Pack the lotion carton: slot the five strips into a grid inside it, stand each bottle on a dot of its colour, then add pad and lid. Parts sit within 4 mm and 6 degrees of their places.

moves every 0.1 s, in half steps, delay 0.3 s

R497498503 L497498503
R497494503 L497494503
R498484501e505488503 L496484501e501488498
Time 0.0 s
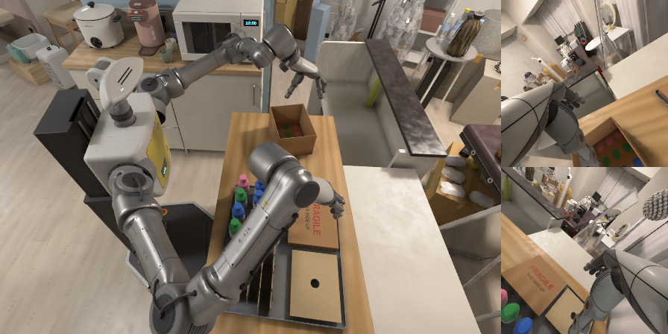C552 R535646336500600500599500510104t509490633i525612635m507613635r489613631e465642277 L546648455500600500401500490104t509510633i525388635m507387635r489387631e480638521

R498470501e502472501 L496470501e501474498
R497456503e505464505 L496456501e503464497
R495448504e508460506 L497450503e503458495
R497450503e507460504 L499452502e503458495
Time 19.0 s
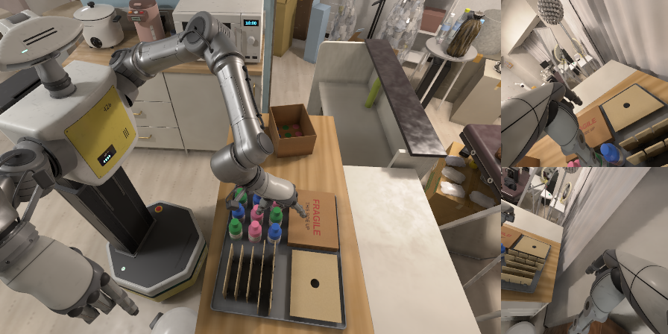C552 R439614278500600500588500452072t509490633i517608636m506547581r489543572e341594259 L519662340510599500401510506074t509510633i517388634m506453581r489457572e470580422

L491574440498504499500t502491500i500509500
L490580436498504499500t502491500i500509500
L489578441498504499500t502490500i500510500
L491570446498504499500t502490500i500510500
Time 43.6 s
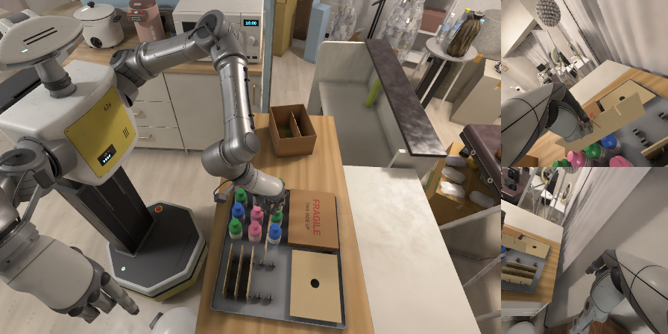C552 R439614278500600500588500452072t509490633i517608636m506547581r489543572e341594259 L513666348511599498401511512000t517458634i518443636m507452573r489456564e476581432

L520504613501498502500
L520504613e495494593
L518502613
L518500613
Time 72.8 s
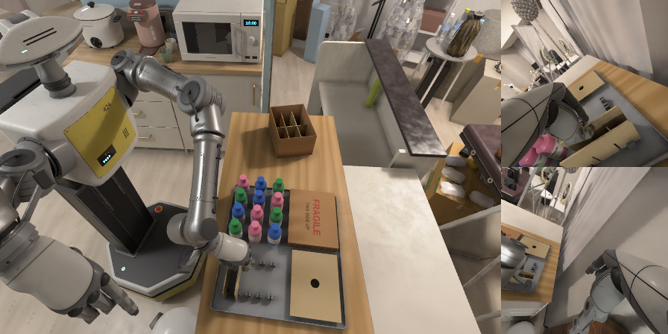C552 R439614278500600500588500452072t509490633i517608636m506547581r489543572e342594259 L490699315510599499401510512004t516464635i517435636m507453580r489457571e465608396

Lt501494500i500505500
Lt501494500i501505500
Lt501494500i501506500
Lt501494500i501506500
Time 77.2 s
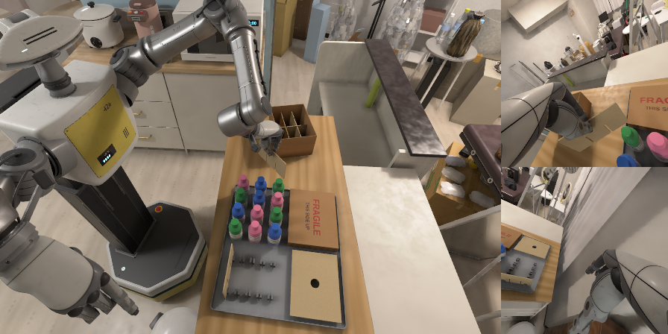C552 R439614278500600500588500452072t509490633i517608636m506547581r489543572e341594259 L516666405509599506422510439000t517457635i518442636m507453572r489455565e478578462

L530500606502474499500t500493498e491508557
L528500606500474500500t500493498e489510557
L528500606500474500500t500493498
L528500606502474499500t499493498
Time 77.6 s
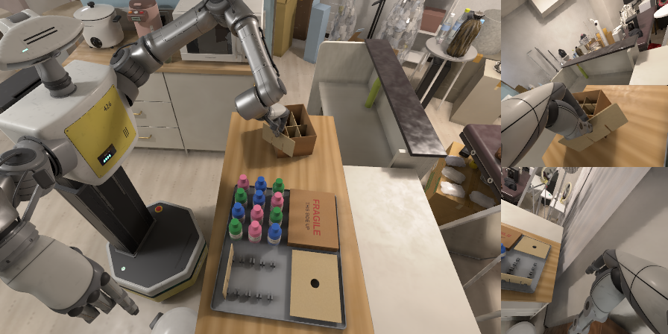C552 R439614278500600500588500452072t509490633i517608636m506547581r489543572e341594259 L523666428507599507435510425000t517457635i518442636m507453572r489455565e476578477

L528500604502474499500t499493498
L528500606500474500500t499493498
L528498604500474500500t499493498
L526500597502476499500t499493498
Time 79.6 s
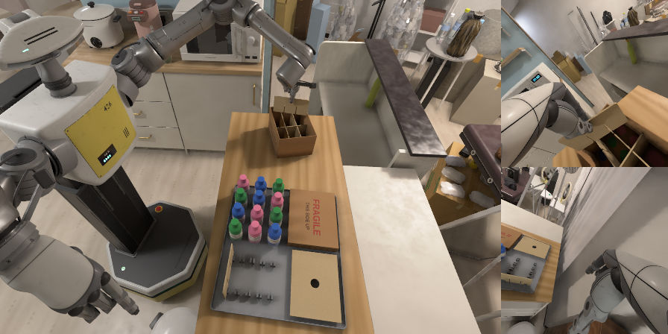C552 R439614279500600500588500452072t509490633i517608636m506547581r489543572e341594259 L540673483502600509483509402000t517457635i518442636m507453572r489455565e473589501

L499510502500474500500t499493498
L498506501500484500500t499493498
Lt499493498
Lt499493498
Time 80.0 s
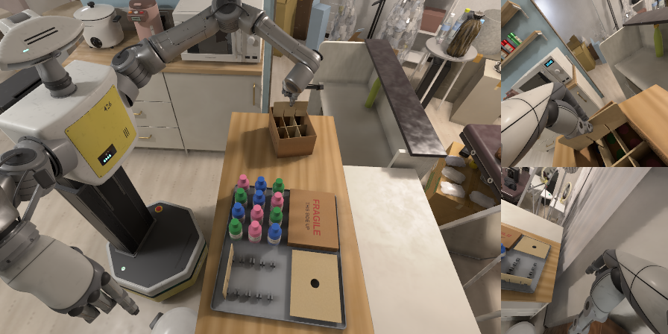C552 R439614279500600500588500452072t509490633i517608636m506547581r489543572e341594259 L540677483499600509509509401000t517457635i518442636m507453572r489455565e477593496

Lt499493498
Lt499493498
Lt499493498
Lt499493498
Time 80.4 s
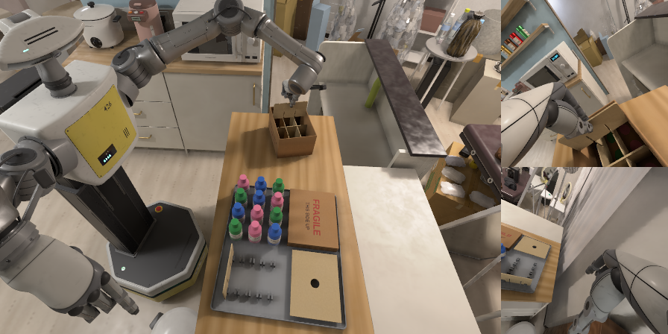C552 R439614279500600500588500452072t509490633i517608636m506547581r489543572e341594259 L540678482499600509516509402000t517457635i518442636m507453572r489455565e478595495

Lt499493498
Lt499493498
Lt499493498
L498500501t499493498
Lt498493498
Lt498493498
L496502501t498493498
L494506502498498501500t498493498
L494512502t498493497
L496514501t498493497
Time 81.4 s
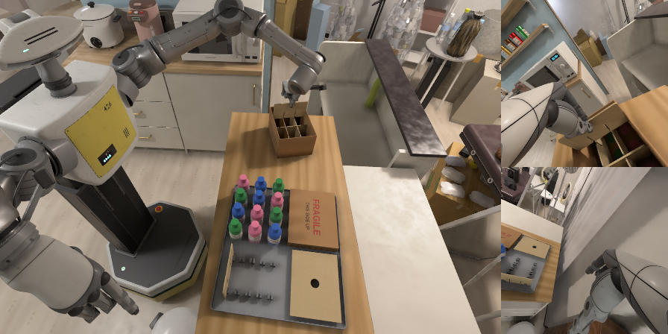C552 R439614279500600500588500452072t509490633i517608636m506547581r489543572e341594259 L540678482499600509516509402000t517457635i518442636m507453572r489455565e478595494

L498518501t498493498
L498524501t498493498
L498530501499500498500t498493498
L498536501t498493498
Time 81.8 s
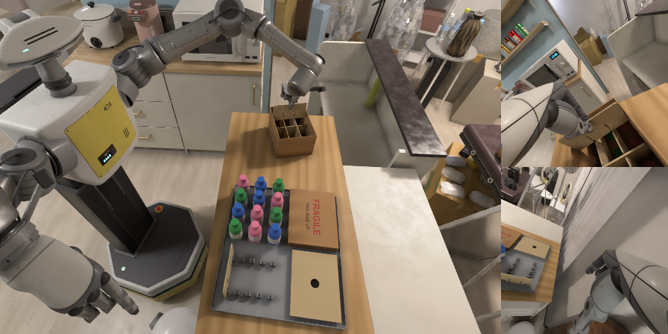C552 R439614279500600500588500452072t509490633i517608636m506547581r489543572e341594259 L540681482498600508517509402000t517457635i518442636m507453572r489455565e479596495

L499540502t498493498
L499538502t498493498
L496538501t498493498
L498542501t498493498
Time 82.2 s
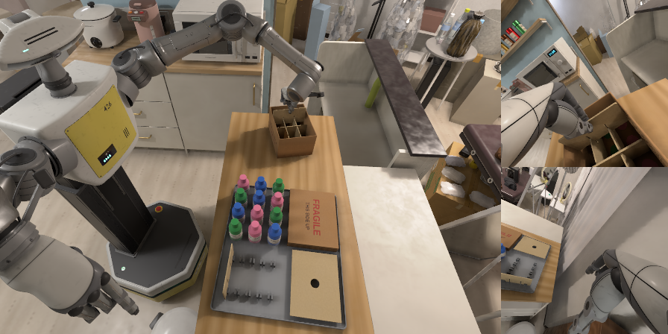C552 R439614279500600500588500452072t509490633i517608636m506547581r489543572e341594259 L540688482499600508517508402000t517457635i518442636m507453572r489455565e480600494

L499538502t498493498e511522487
L499524502t498493498e507512488
L496512501t499497499i501504499
Lt500500499i500501500
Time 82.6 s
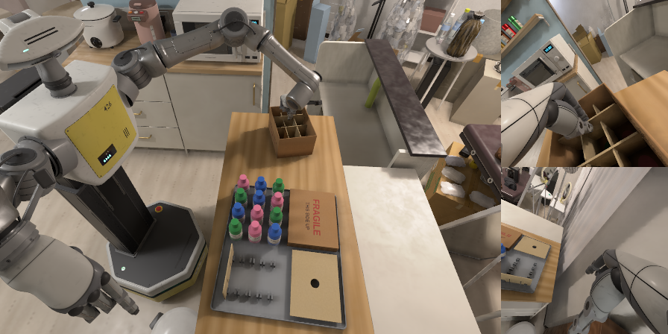C552 R439614279500600500588500452072t509490633i517608636m506547581r489543572e341594259 L540697482499600508517508402000t517457635i518442636m507453572r489455565e482605493

Lt500501500i500499500
Lt500501500
Lt500501500i500499499
Lt500501500i500498500
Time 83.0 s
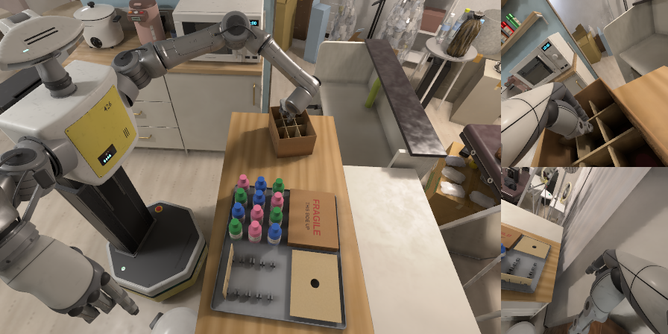C552 R439614278500600500588500452072t509490633i517608636m506547581r489543572e341594259 L540700482499600508517508402000t517457635i518441636m507453572r489455565e483607492

Lt499505500i499494500
Lt499507500i499493500m500500502r500501503
Lt499505499i499496499r500501505
Li500498500m500500502r500501505
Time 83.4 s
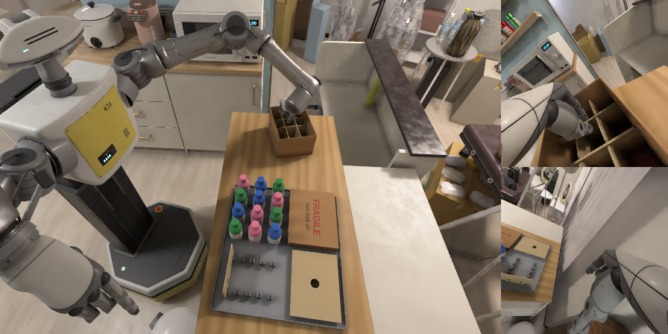C552 R439614279500600500588500452072t509490633i517608636m506547581r489543572e341594259 L540701482499600508517508402000t517459635i518440636m507453572r489455565e483607492

Lt500500499m500500502
Lm500500502r500500502
Lm499500502
Lm499500502
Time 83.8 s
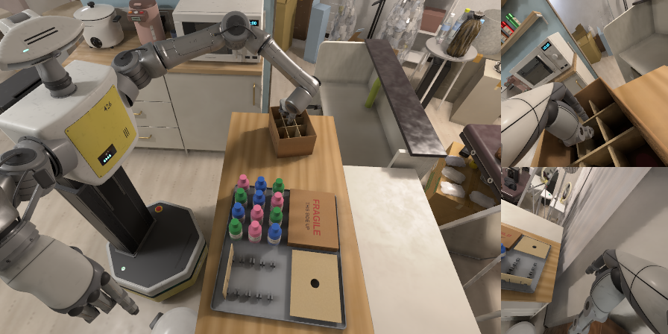C552 R439614279500600500588500452072t509490633i517608636m506547581r489543572e341594259 L540701482499600508517508402004t516465634i517435635m507453574r489457569e483607492

Lm500500502
Lm500500502
Lm500500502
L498492501m500500502
L498478501
L499456502m500500501
L499428502
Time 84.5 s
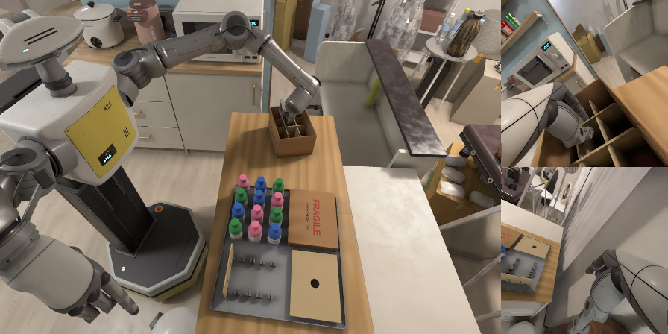C552 R439614279500600500588500452072t509490633i517608636m506547581r489543572e341594259 L540700482499600508517508402004t516464634i517434636m507453579r489457571e483607492

L493416490500504500500
L485422469500510500500
L478446444500516500500
L473476420501526502500
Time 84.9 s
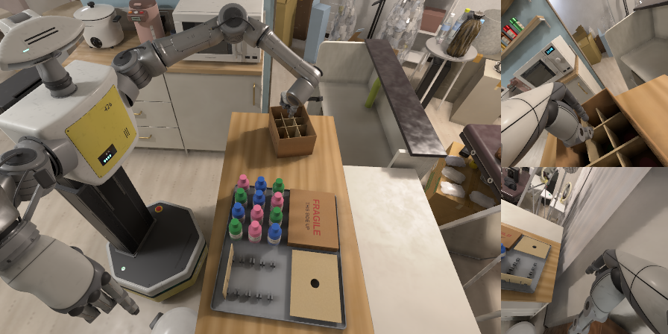C552 R439614279500600500588500452072t509490633i517608636m506547581r489543572e341594259 L540689482499600508516508402004t516464634i517434636m507453580r489457571e481601493

L467494407501532502500
L464500404500532500500
L463500400500534500500e510482449
L463500400500534500500
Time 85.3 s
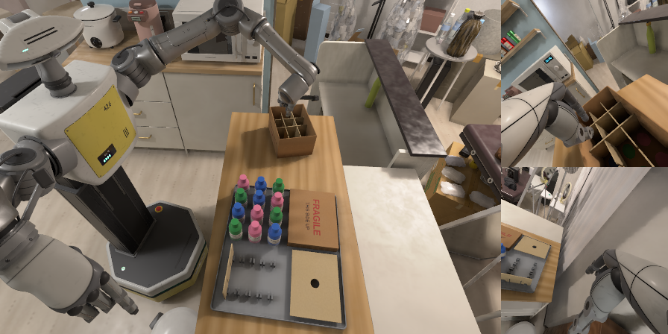C552 R439614279500600500588500452072t509490633i517608636m506547581r489543572e341594259 L535680468500600508500508400004t516464634i517434636m507453580r489457571e479593492

L463498400500532500500
L463500400500534500500
L464500402498534501500
L464500402498532501500
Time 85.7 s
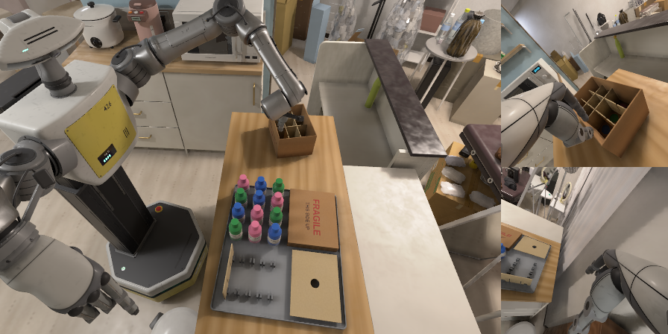C552 R439614279500600500588500452072t509490633i517608636m506547581r489543572e341594259 L528680449503600509478509403004t516464634i517434636m507453580r489457571e480589482

L464500404500534500500
L464498404500534500500e502494429
L462498403500532500500e500494427
L464498402498532501500e499498430
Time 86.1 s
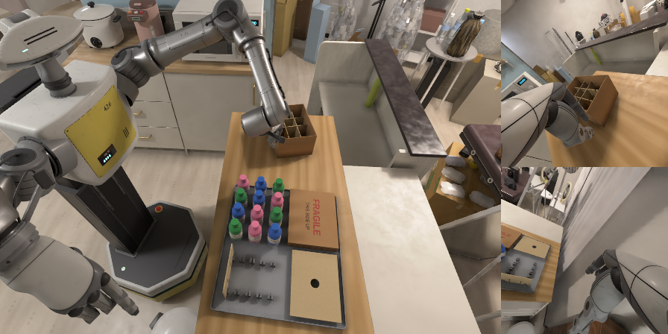C552 R439614278500600500588500452072t509490633i517608636m506547581r489543572e341594259 L520680426505600508454509412004t516464634i517434636m507453580r489457571e482588469

L464500402498534501500
L464500404500534500500
L464500402499534498500
L464500402498534499500
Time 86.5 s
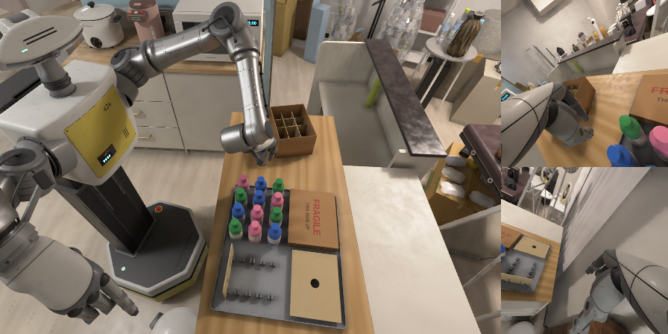C552 R439614278500600500588500452072t509490633i517608636m506547581r489543572e341594259 L511680401507600507431510428004t516464634i517434636m507453580r489457571e482586453

L464498404498534501500
L464498404498534501500
L464500404498534499500
L464500404499534498500
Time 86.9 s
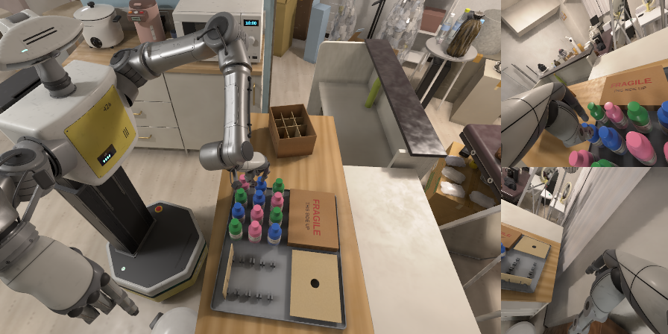C552 R439614278500600500588500452072t509490633i517608636m506547581r489543572e341594259 L503680379509599505415510448004t516464634i517434636m507453580r489457571e480587438

L464498402500534500500
L464498402498534501500
L464500404498534499500
L465500406498532499500
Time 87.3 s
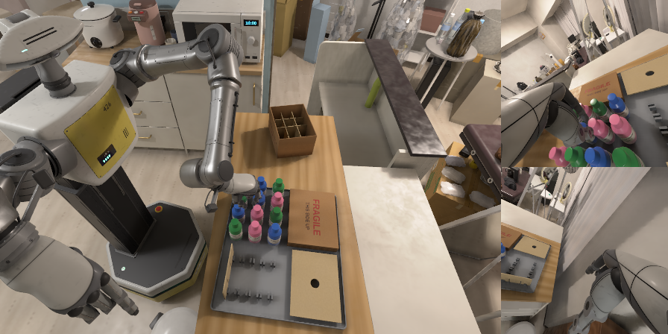C552 R439614278500600500588500452072t509490633i517608636m506547581r489543572e341594259 L496681357510599504405511472004t516464634i517434636m507453580r489457571e476588424

L466502410498532499500
L470508417498534499500
L475522426498528501500
L477544436
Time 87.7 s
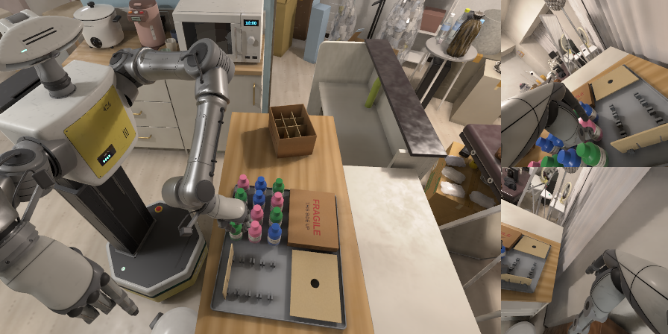C552 R439614278500600500588500452072t509490633i517608636m506547581r489543572e341594259 L488681335510599501401510497004t516464634i517434636m507453580r489457571e470591411

L482550453
L490538472
L495522489
L498506501498500499500
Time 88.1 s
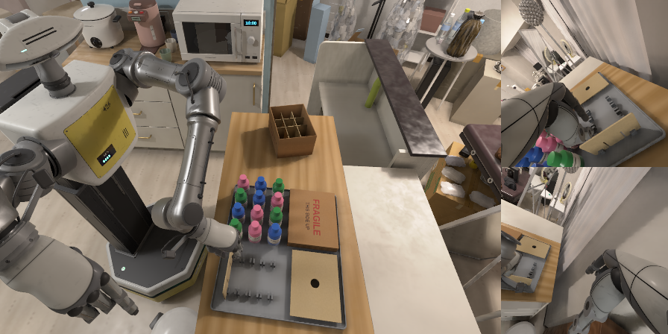C552 R439614278500600500588500452072t509490633i517608636m506547581r489543572e342594259 L482688319510600500401510512004t516464634i517434636m507453580r489457571e465598400

hold
hold
hold
L499506504
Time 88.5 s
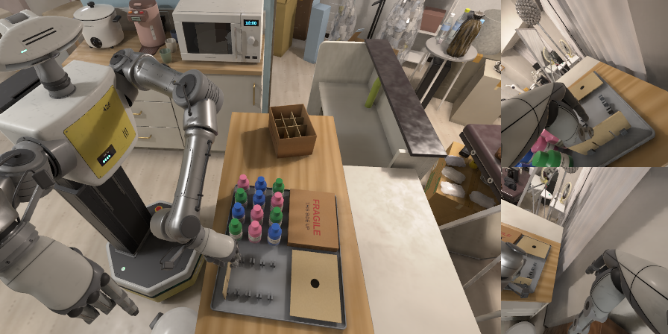C552 R439614278500600500588500452072t509490633i517608636m506547581r489543572e342594259 L481692316510599499401510512004t516464634i517434636m507453580r489457571e463603396

L499514504
L499522504
L499528504
L499526504
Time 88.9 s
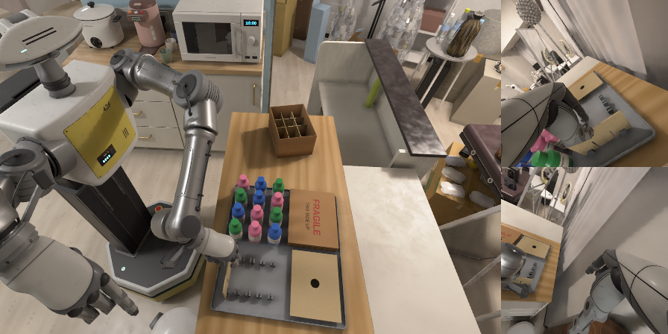C552 R439614278500600500588500452072t509490633i517608636m506547581r489543572e342594259 L481694316511599499401511512004t516464634i517434636m507453580r489457571e463604396

L499516504
L499506502
L499500502
hold
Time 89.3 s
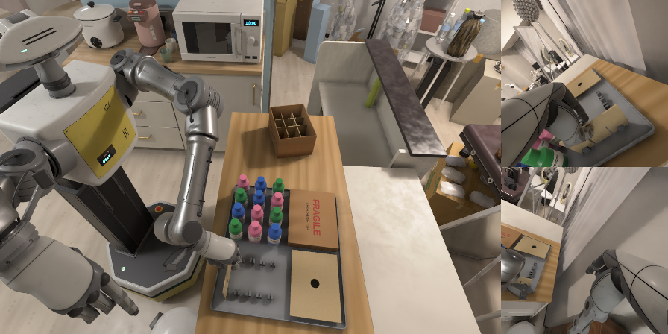C552 R439614278500600500588500452072t509490633i517608636m506547581r489543572e342594259 L481699317510599499401511512004t516464634i517434636m507453580r489457571e463607395

Lt500499500i500503499
Lt500496501i500506500
hold
Lt501495500i501505500
Lt501494500i501506500
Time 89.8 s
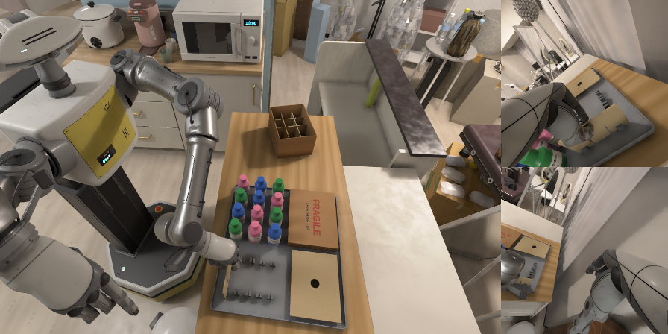C552 R439614278500600500588500452072t509490633i517608636m506547581r489543572e342594259 L481700317511599499401511512003t516464634i517436635m507453580r489457571e463608395

Lt501494500i501505500
Lt500497500
Lt500496498i500505498m500500499r500500499
Lt501495497i501505497m500500497r500500497
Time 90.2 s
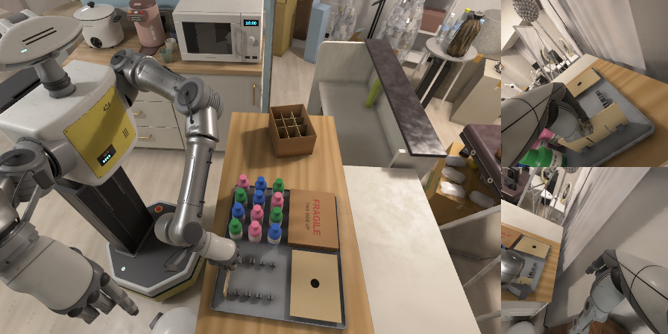C552 R439614278500600500588500452072t509490633i517608636m506547581r489543572e342594259 L481700317511599499401511512000t517459635i518441636m507453580r489457571e463608395

Lt501493497m500500496
Lt501493498i500501499r500500497
L499496502i500501499m500500497r500500497
L499484502
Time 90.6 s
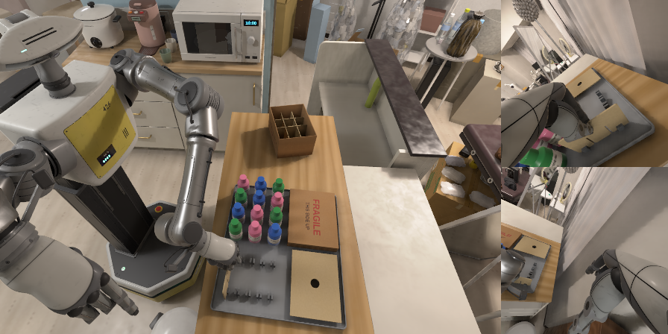C552 R439614278500600500588500452072t509490633i517608636m506547581r489543572e342594259 L481700317511599499401511512000t517460635i518445635m507453578r489456569e463608395

L499466502m500500497r500499498
L499438504
L499412504
L497396505
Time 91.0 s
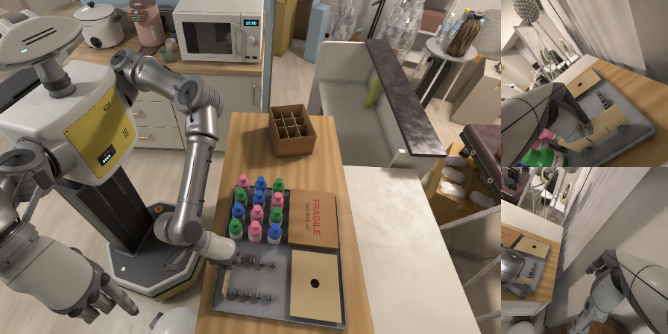C552 R439614278500600500588500452072t509490633i517608636m506547581r489543572e342594259 L481698317511599499401511512000t517460635i518445635m507453575r489456566e463607395

L500392508
L511404530500494500500
L522426556500488500500
L533458578500478500500
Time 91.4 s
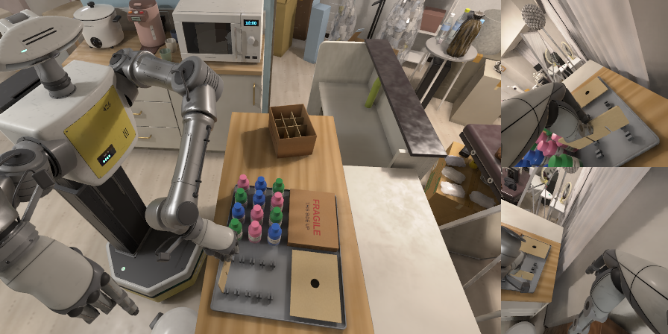C552 R439614278500600500588500452072t509490633i517608636m506547581r489543572e342594259 L481679317511599499401511512000t517460635i518445635m507453573r489455565e463596399

L539488591501470502500
L541500599501468502500
L544502602502468499500
L544502604502470499500e522490554
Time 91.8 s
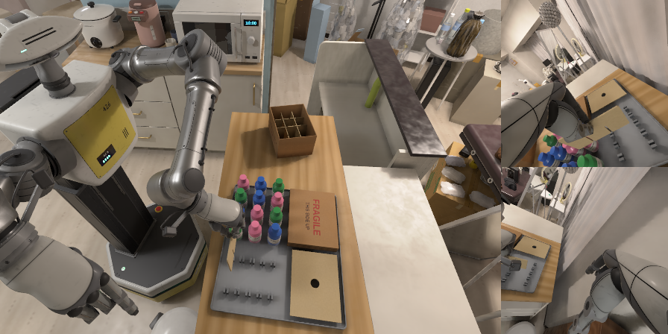C552 R439614278500600500588500452072t509490633i517608636m506547581r489543572e342594259 L487666330511599499401511500000t517460635i518445635m507453573r489455565e466585409

L542502604502470501500e520490557
L543502606502468501500
L545502606502468499500
L544502604500468500500
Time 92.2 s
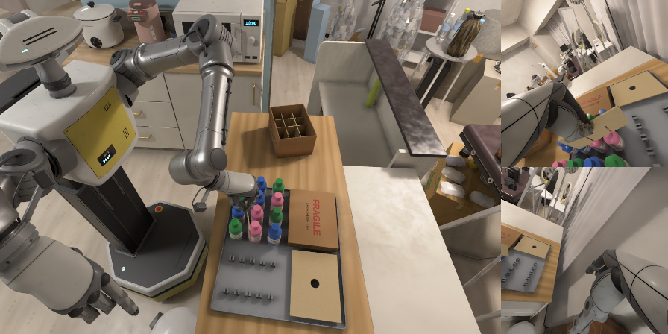C552 R439614278500600500588500452072t509490633i517608636m506547581r489543572e341594259 L496666348511599501403511480000t517460635i518445635m507453573r489455565e472582422

L542502604501468502500
L543502606502468501500
L545502606502470499500
L544502604502470499500
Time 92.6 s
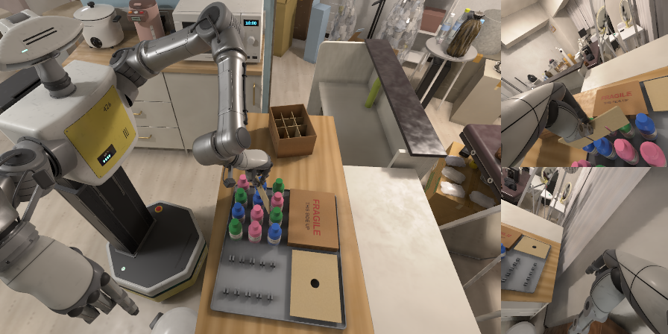C552 R439614278500600500588500452072t509490633i517608636m506547581r489543572e341594259 L507666373510599503411510455000t517460635i518445635m507453573r489455565e476580436

L544502604502468499500
L542502604502468499500
L542500604500470500500
L542500604500470500500e501506554
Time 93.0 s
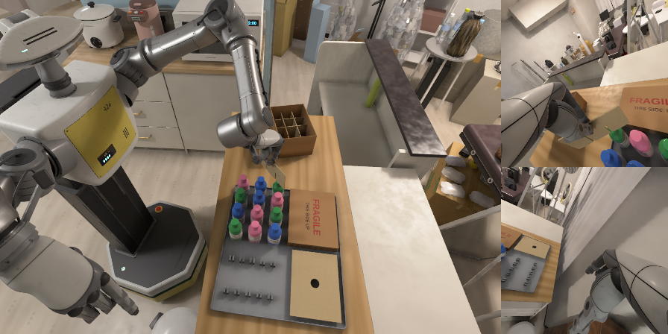C552 R439614278500600500588500452072t509490633i517608636m506547581r489543572e341594259 L517666396508599506424510436000t517460635i518445635m507453573r489455565e479581451

L542500602502470499500
L544500602502470499500
L544500604500470500500
L542500604500470500500
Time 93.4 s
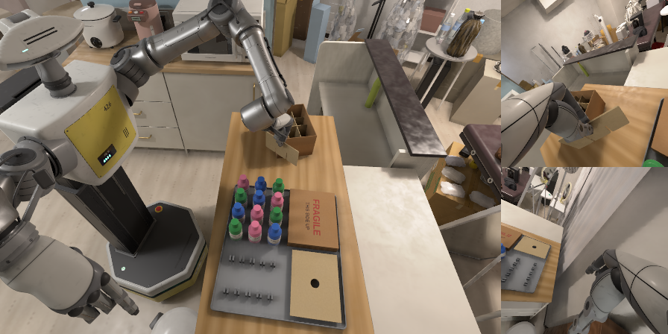C552 R439614278500600500588500452072t509490633i517608636m506547581r489543572e341594259 L527667418506599508440510420000t517460635i518445635m507453573r489455565e480582465

L542500602502470499500
L540500597502472499500
L535500588500476500500
L525500566500482500500
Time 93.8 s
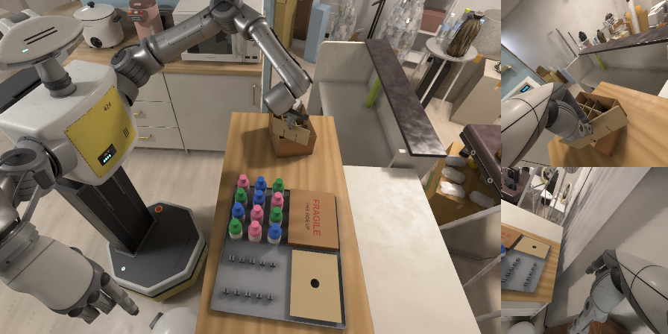C552 R439614278500600500588500452072t509490633i517608636m506547581r489543572e341594259 L537667440504600509460510409000t517460635i518445635m507453573r489455565e480585477

L516498541501488498500
L506498519501494498500
hold
hold
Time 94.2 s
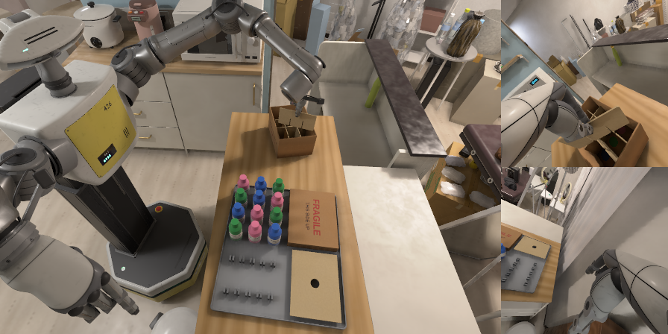C552 R439614279500600500588500452072t509490633i517608636m506547581r489543572e341594259 L544667457502600509476510403000t517460635i518445635m507453573r489455565e479588484

hold
L497502503498498501500
L495508504494494502500
L493520506492490502500
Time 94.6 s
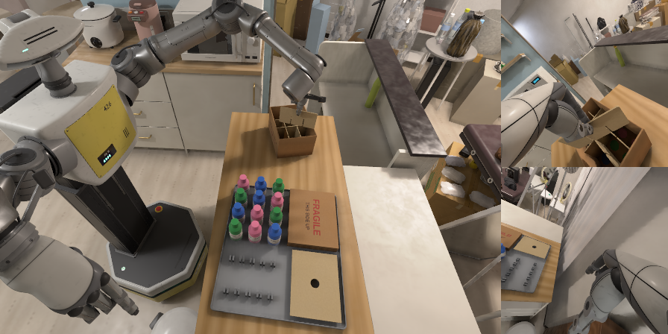C552 R439614278500600500588500452072t509490633i517608636m506547581r489543572e341594259 L544667458502599510478510403000t517460635i518445635m507453573r489455565e479589485

L495528505492488502500
L497526503494486500500
L497520503498480499500e513516480
L496516501500472500500
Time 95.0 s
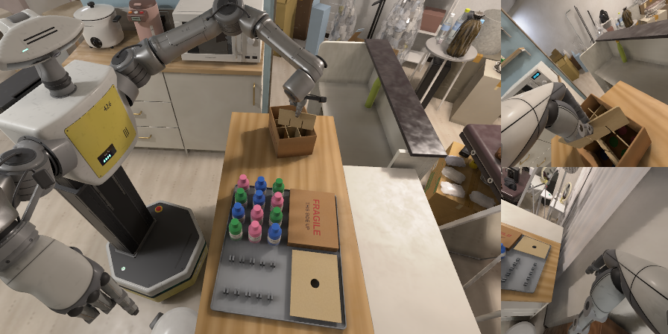C552 R439614278500600500588500452072t509490633i517608636m506547581r489543572e341594259 L543671458501600506483506402000t517460635i518445635m507453573r489455565e480590485

L498514501500468500500
L498514501500468500500
L496512501500470500500
L497508503500476500500
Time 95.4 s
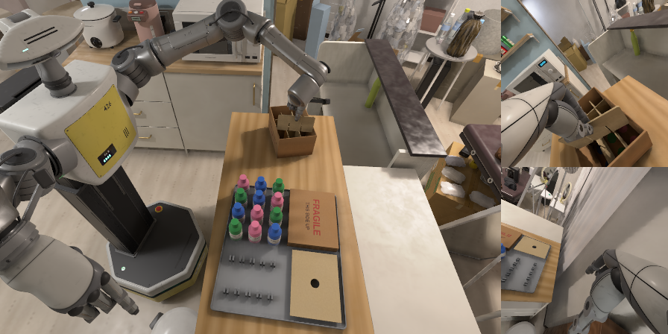C552 R439614278500600500588500452072t509490633i517608636m506547581r489543572e341594259 L543675458500600505500505400000t517460635i518445635m507453573r489455565e482594483

L497506503500486500500
hold
hold
hold
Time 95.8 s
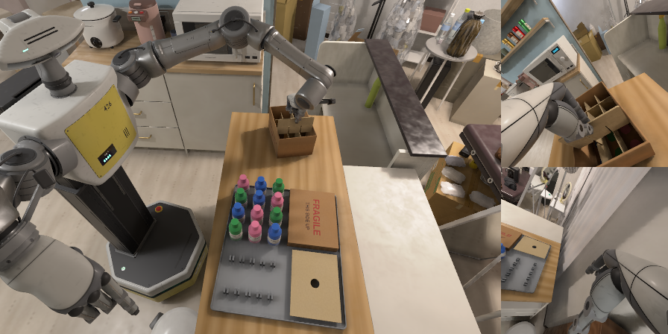C552 R439614278500600500588500452072t509490633i517608636m506547581r489543572e341594259 L543678458499600505519505402000t517460635i518445635m507453573r489455565e484598479

L499500502498496501500
L498504501498492501500
L498510501
L498514501500496500500
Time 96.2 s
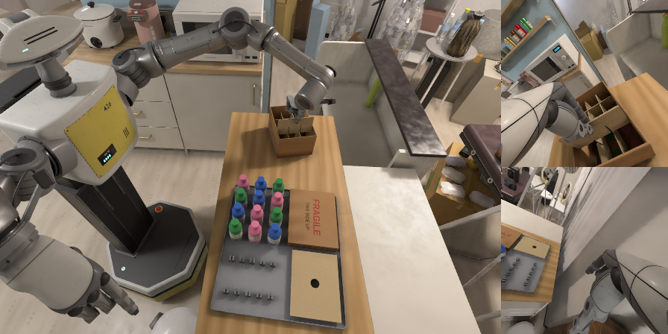C552 R439614278500600500588500452072t509490633i517608636m506547581r489543572e341594259 L543678458499600505522505403000t517460635i518445635m507453573r489455565e484599479

L498514501
L498516501
L499524502
L499532502
